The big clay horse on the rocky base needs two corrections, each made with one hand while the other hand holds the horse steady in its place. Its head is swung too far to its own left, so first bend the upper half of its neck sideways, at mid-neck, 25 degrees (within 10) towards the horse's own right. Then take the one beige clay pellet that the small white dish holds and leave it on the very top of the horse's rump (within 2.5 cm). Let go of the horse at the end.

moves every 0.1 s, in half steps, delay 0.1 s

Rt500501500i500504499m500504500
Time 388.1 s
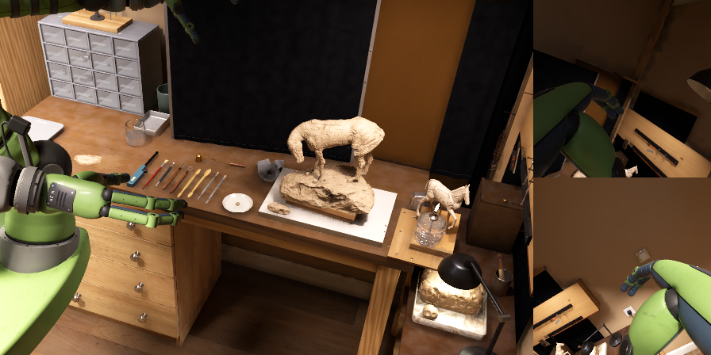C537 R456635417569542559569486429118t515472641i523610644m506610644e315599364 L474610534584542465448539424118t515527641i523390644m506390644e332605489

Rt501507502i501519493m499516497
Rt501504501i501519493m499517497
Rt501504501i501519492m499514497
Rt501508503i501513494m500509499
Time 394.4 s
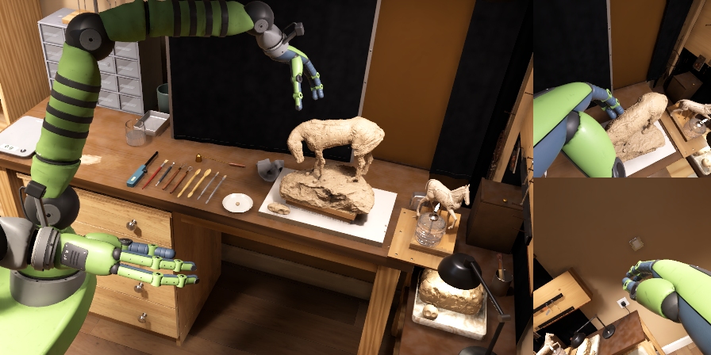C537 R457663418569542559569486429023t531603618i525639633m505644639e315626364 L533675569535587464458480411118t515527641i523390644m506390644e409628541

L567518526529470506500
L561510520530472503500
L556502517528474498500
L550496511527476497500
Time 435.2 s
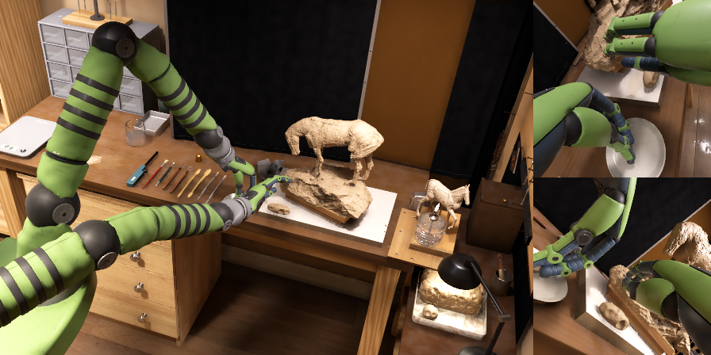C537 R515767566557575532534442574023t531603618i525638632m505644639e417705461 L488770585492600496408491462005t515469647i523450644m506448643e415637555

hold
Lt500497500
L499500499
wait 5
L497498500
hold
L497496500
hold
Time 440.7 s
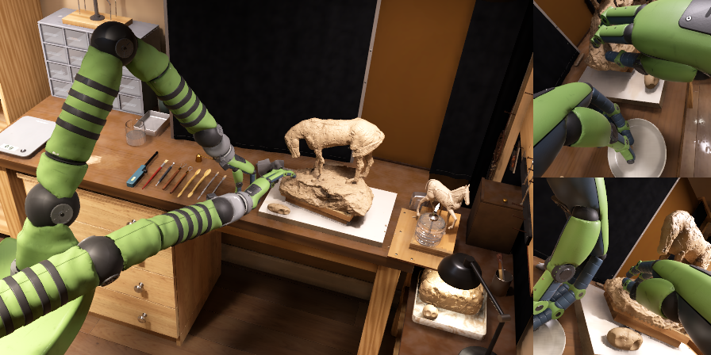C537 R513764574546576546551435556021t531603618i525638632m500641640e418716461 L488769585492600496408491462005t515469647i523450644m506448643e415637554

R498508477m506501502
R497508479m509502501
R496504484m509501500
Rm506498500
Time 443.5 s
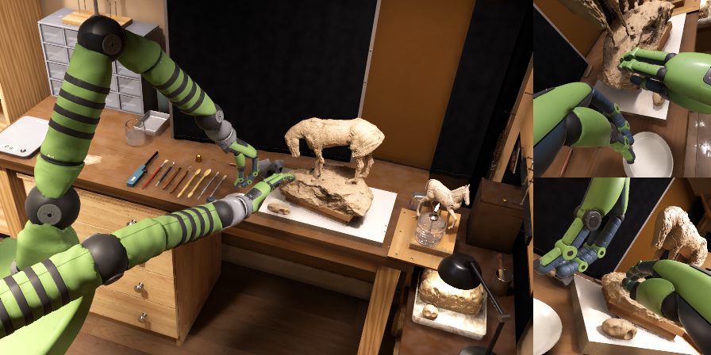C537 R513765571545577546553436556023t531603618i525638632m512645641e421711457 L490753585493600496408492462005t515469647i523450644m506448643e410629545

Rm491499499 L514368503
Rm486504495 L514368503503500494500
Rm486506494 L515368502503502494500
Rm486504494 L515368502503502494500
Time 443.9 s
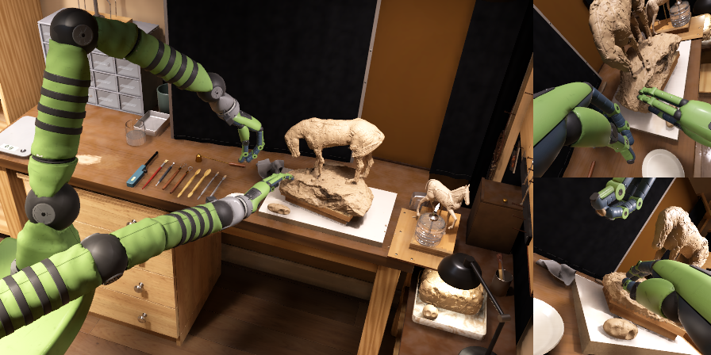C537 R513765571544577546553436556023t531603618i525638632m509644639e421711457 L493730586496600498408495462005t515469647i523450644m506448643e396626544

Rm489499499 L523368501503502494500
Rm496494504 L528370498502500493500
Rm505492508 L543376496502500493500
Rm514494507 L557384494502500493500
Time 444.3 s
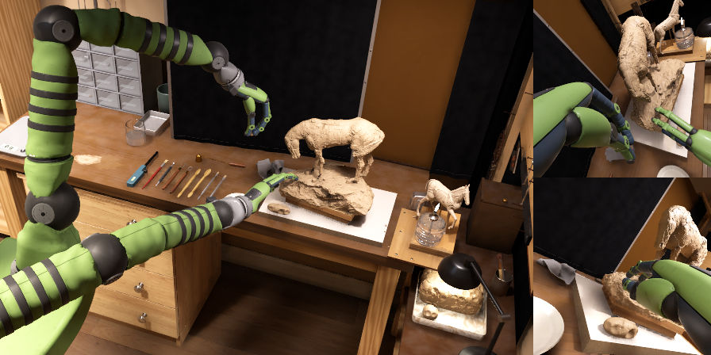C537 R513765571544577546553437556025t531603618i525638632m496648634e421711457 L497708587499600500407499463005t515469647i523450644m506448643e389625544

Rm514493507 L574396492503502494500
Rm513490507 L587408491503502494500
Rm507488507 L600424488503502494500
Rm499488505 L611440485503500492500
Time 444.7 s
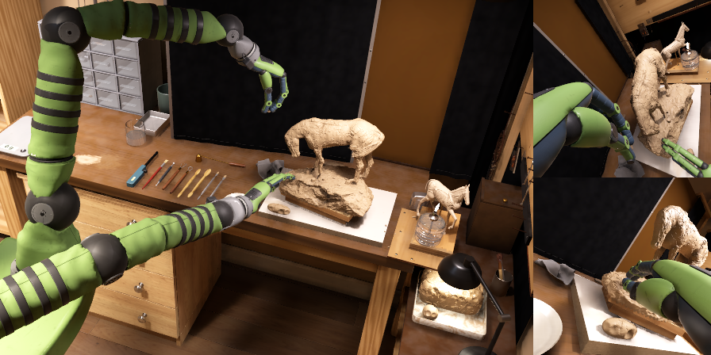C537 R513765571544577546553436556023t531603618i525638632m513645640e421711457 L509689586503600501407503463005t515469647i523450644m506448643e395625543

Rm489495501 L620458483503500492500
Rm486501497 L623474483503500492500
Rm486504495 L624484482
Rm486503495 L625490483502502493500t501497500
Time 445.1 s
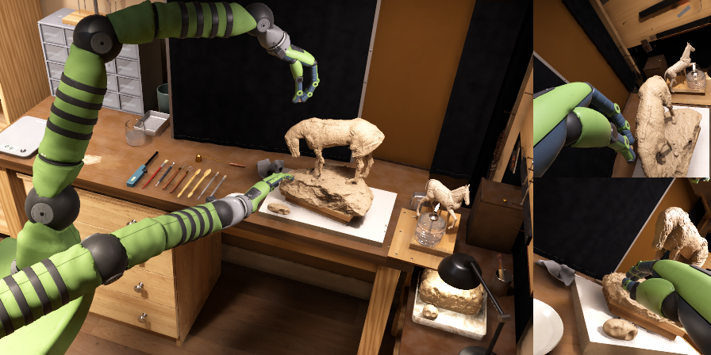C537 R513765571544577546553436556022t531603618i525638632m508643640e421711457 L530681584507600502407507463005t515469647i523450644m506448643e413629540

Rm489500498 L625492480502502493500
Rm496496503 L623494483503500492500t501498500
Rm505493508 L614496483t500497500
Rm514494507 L603502485502500496500
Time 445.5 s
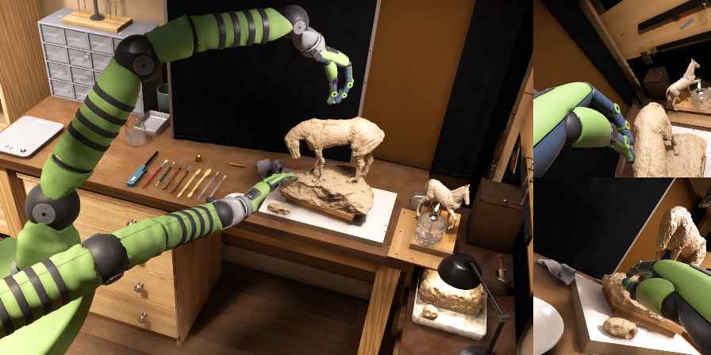C537 R513765571544577546553436556025t531603618i525638632m496648634e421711457 L552680582510599503407510464004t515468647i523450644m506448643e434638537

Rm514493507 L581514488
Rm513489507 L556526493500502500500
R494502497m506487506 L530532494500502503500t500498500
Rm498490504 L514532498498500504500
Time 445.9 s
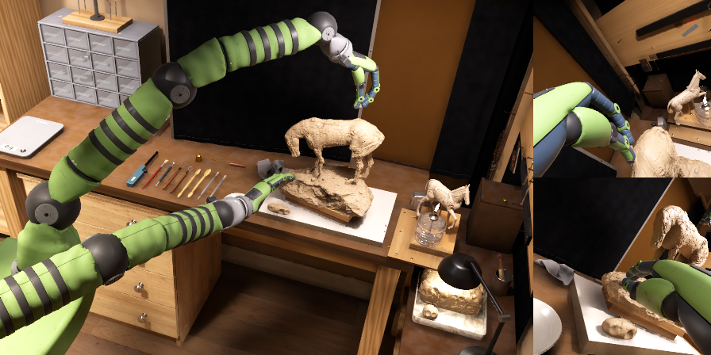C537 R514765571545577546553436556024t531603618i525638632m513645640e421711457 L568682580511599504407511464004t515468647i523450644m506448643e452653537

Rm488497500 L506526497
Rm486502497
Rm486504495 L496504498500500500500
Rm486502496 L496498498
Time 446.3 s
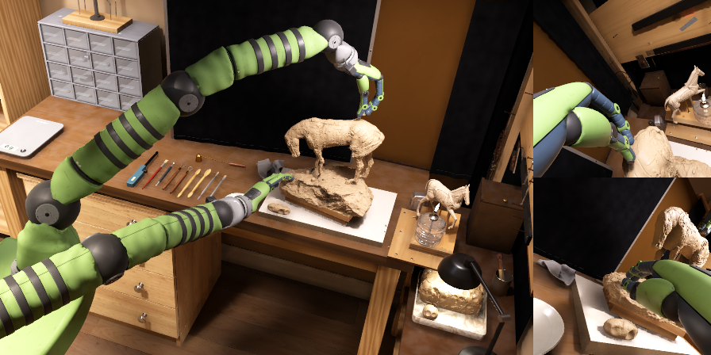C537 R513765571544577546553436556023t531603618i525638632m508644639e421710457 L570687579509600503407509464004t515468647i523450644m506448643e455657537

hold
Rm496496503
Rm505492508
Rm513494507
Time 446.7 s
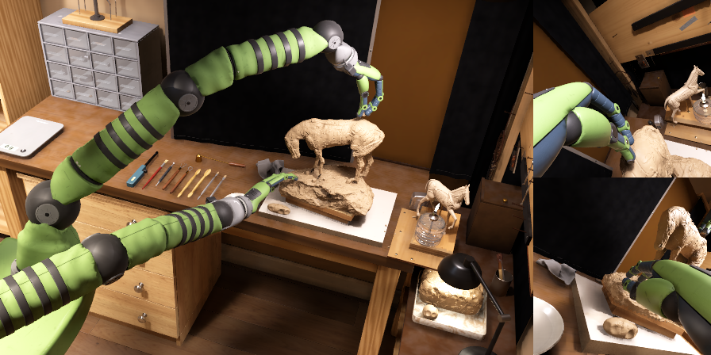C537 R513765571544577546553436556025t531603618i525638632m497648634e421710457 L570687579509600503407509464004t515468647i523450644m506448643e455657537

Rm514493507
Rm513489507
Rm507487506 L496496498
Rm498490504
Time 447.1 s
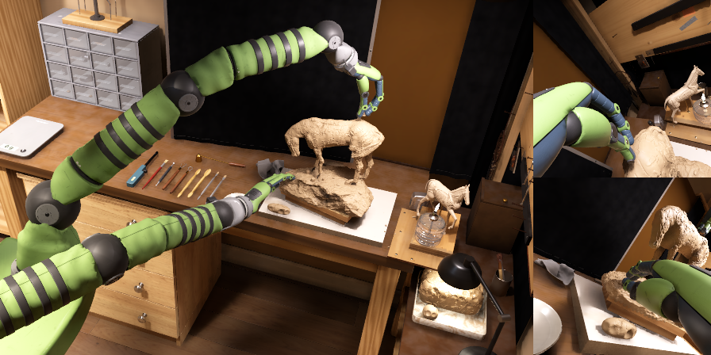C537 R513765570545577546553436556023t531603618i525638632m513645640e421710457 L570687579509600503407509464004t515468647i523450644m506448643e455657537

Rm488497500
Rm486502497
Rm486504495
Rm486504495
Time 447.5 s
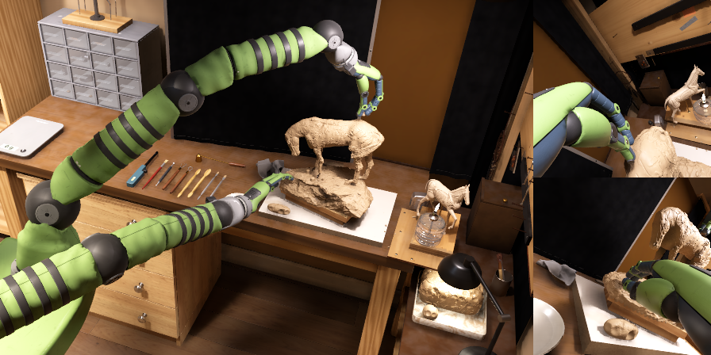C537 R513765571544577546553436556022t531603618i525638632m508643639e421710457 L570687579509600503407509464004t515468647i523450644m506448643e455657537

Rm489501497
R497498497m496498502
R497490497m507494507
R497480497m514494507
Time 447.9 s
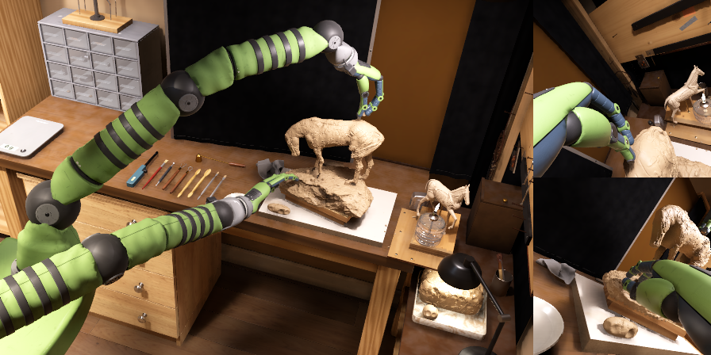C537 R513765571544577546553437556025t531603618i525638632m495648634e421710457 L570687579509600503407509464004t515468647i523450644m506448643e455657537

R497476497m514493507
R500474500m511495504
R507482507m500500499
R514494512m495503497
